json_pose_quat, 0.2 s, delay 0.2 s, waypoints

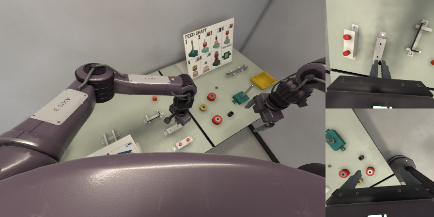R 360 -423 192, 0 0 -100, -100 0 0, 110. L 394 -90 80, 0 0 -100, 80 60 0, 9. Base. Camera 121 -5 725, 48 0 -88, -1 -100 0
{"right": {"position": [0.360, -0.423, 0.192], "rotation": [0.000, -0.706, 0.709, 0.001], "gripper": 0.110}, "left": {"position": [0.394, -0.090, 0.080], "rotation": [0.002, -0.449, -0.894, -0.001], "gripper": 0.009}, "base": [0.000, 0.000, 0.000]}

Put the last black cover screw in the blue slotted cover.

{"right": {"position": [0.360, -0.422, 0.193], "rotation": [0.001, -0.709, 0.706, 0.003]}, "left": {"position": [0.415, -0.010, 0.090], "rotation": [-0.001, -0.316, -0.949, 0.000], "gripper": 0.000}}
